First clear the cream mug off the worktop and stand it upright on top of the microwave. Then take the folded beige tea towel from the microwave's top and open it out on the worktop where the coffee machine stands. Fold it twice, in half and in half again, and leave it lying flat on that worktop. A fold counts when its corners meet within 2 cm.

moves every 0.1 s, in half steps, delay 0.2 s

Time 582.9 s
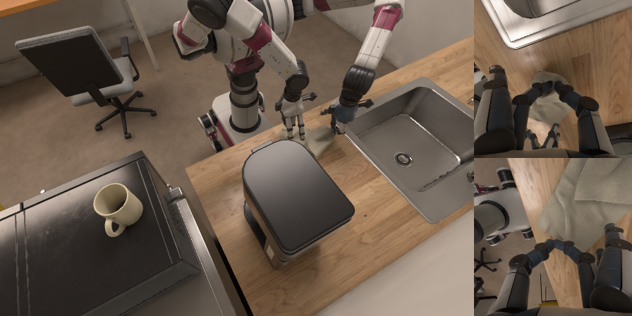C559 R542687399500600502536502407000t500495644i523585642m500507646r477581644e486573401 L586684389500600500510500401000t500510646i523416643m500492648r477416643e615595456

R501514504499526501500t500485500i500511493m500513501r500516492
R503516506497532500500t500481500i500519487m500519501r500524485e519500515
R503518506499532499500t500481500i500515490e519500515
R500518506499530499500t500488500i500512491m500510500r500510492e522500518
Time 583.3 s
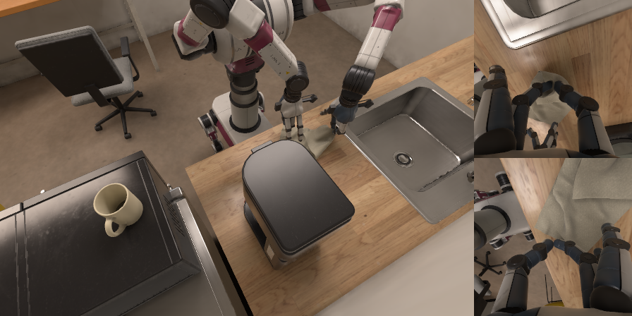C559 R543688400500600502530502404000t500492645i523582644m500508646r477578645e488573402 L586684389500600500510500401000t500510646i523416643m500492648r477416643e615595456

R500516506497530500500i500507494r500507494e523498522
R503516506497532500500m500501500r500507494
R503516506499530499500r500504496
R500510503499518499500m500499500
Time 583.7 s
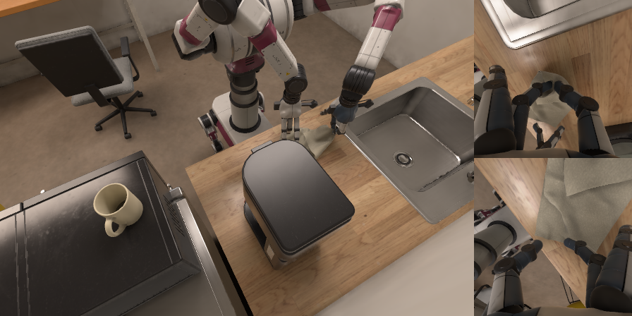C559 R543692401500600500504500400035t500473645i523600631m500526647r477598633e493572406 L586684389500600500510500401000t500510646i523416643m500492648r477416643e615595456

Rt500501500
R500500500
R501502501
R501512501
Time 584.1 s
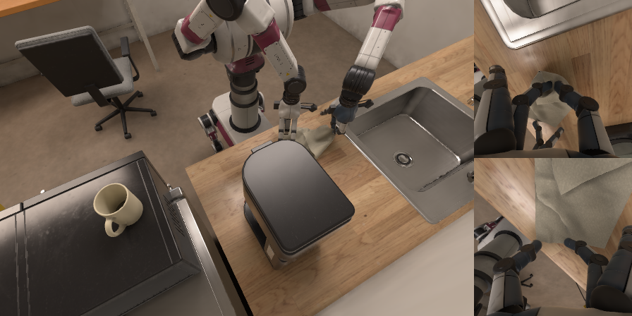C559 R543694402500600499489499401036t500472645i523602629m500526647r477602630e496572409 L586685389500600500510500401000t500510646i523416643m500492648r477416643e615595456

R500520500
R500524500
R500524500
R500516500
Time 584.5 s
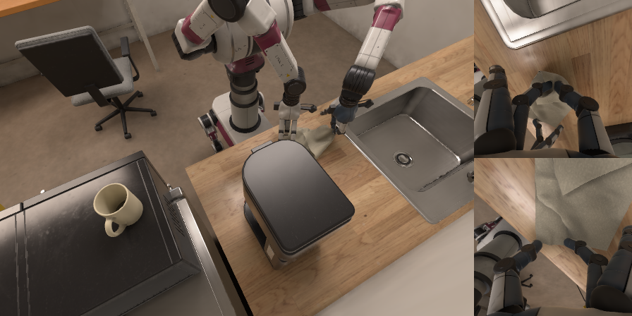C559 R543697402500600499490499401035t500473645i523602629m500526647r477602629e497573409 L586684389500600500510500401000t500510646i523416643m500492648r477416643e615595456

hold
hold
Rt500503501m500496500
Rt500504500m500495500
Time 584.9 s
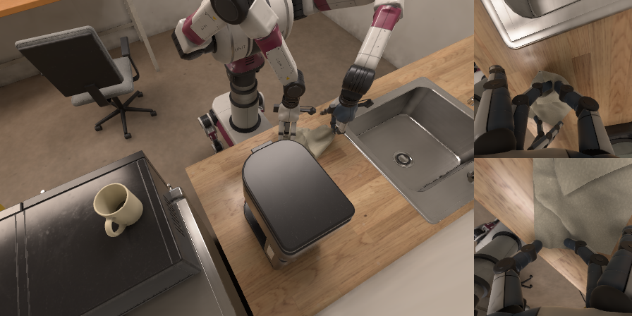C559 R543699402501600499489499401034t500473644i523602629m500525647r477602629e499575409 L586684389500600500510500401000t500510646i523416643m500492648r477416643e615595456

hold
Rt500504500m500496500
Rt500504500m500496500
Rm500496501
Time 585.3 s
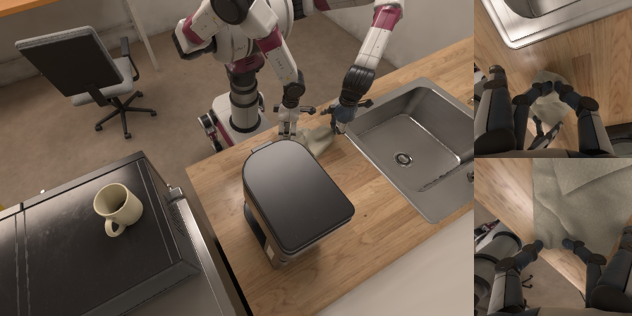C559 R543699402501600499489499401028t500476644i523602629m500521646r477602629e499575408 L586685389500600500510500401000t500510646i523416643m500492648r477416643e615595456

Rt500503501m500496501
Rt500503501m500496501
Rt500503500m500496500
Rt500504500m500495500
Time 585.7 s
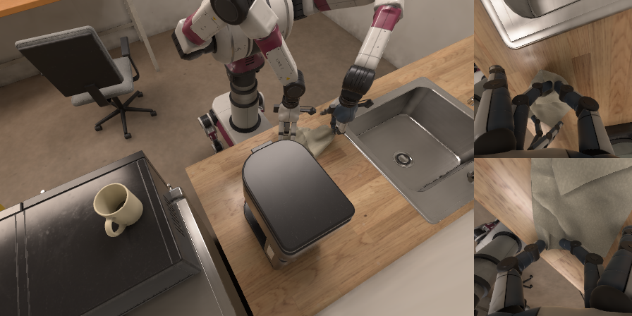C559 R543699402501600499489499401020t500479644i523602629m500517646r477602629e499575408 L586684389500600500510500401000t500510646i523416643m500492648r477416643e615595456

Rt500504500m500495500
hold
Rt500503501m500496501
Rt500503501m500496501
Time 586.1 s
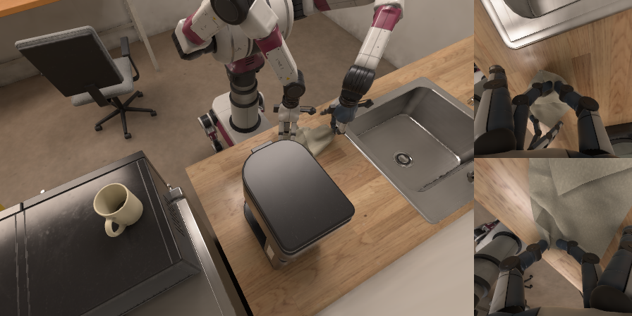C559 R543699402501600499489499401011t500483644i523602629m500512646r477602629e499575408 L586685389500600500510500401000t500510646i523416643m500492648r477416643e615595456

Rt500503501
Rt500503501m500496501
Rt500504500m500496500
Rt500504500m500495500
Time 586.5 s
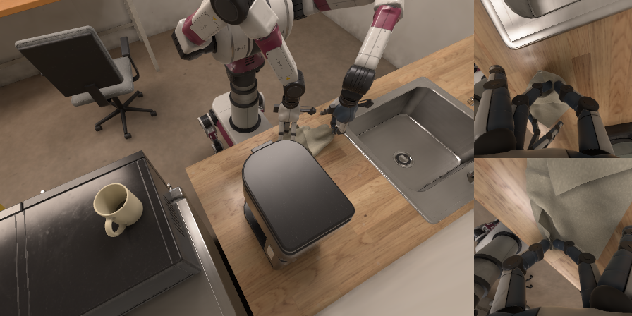C559 R543699402501600499489499401002t500487644i523602629m500507646r477602629e499575408 L586684389500600500510500401000t500510646i523416643m500492648r477416643e615595456

Rt500501500m500499500
Rt500506498i500498502m500490496r500498502
Rt500512495i500494505m500481490r500495504
Rt500516492m500475486r500494505
R499506499i500494505m500476486r500494505
R497488494i500494505r500494505
R496466490i500493505r500493505
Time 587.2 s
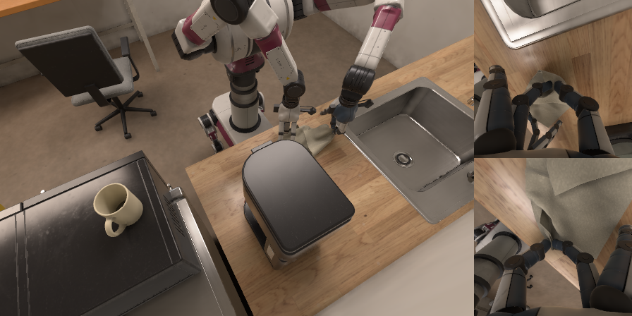C559 R543699402501600499489499401000t500488645i523598633m500505646r477599632e499575409 L586684389500600500510500401000t500510646i523416643m500492648r477416643e615595456

R495452489i500493505r500493504
R493452490i500493504r500493504e463480493
R496470493i500493504r500493504
Ri500493504r500493504
